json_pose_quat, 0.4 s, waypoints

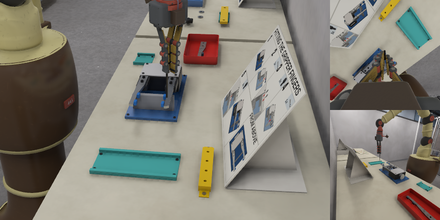R 597 -87 201, -1 0 -100, -49 -87 0, 4. Base. Camera 984 -1097 691, -32 80 -50, 93 36 -1
{"arm": {"position": [0.597, -0.087, 0.201], "rotation": [0.000, -0.967, 0.254, 0.006], "gripper": 0.004}, "base": [0.000, 0.000, 0.000]}

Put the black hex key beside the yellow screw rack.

{"arm": {"position": [0.630, -0.114, 0.200], "rotation": [0.000, -1.000, 0.025, 0.004], "gripper": 0.000}}
